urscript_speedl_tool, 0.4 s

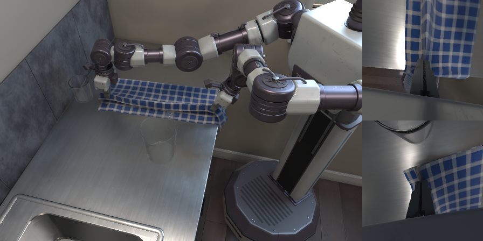R -301 833 829, -12 99 2, 18 0 98, 2. L 121 830 757, -36 92 13, 34 0 94, 2. Camera 869, 0 76 64, 100 0 0

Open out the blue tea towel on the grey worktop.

speedl(in_tool([0.003, 0.002, -0.016, 0.02, 0.00, 0.00]), a=5) # right
rq_move(255) # right
speedl(in_tool([0.009, 0.001, -0.010, -0.03, 0.00, 0.00]), a=5) # left
rq_move(242) # left
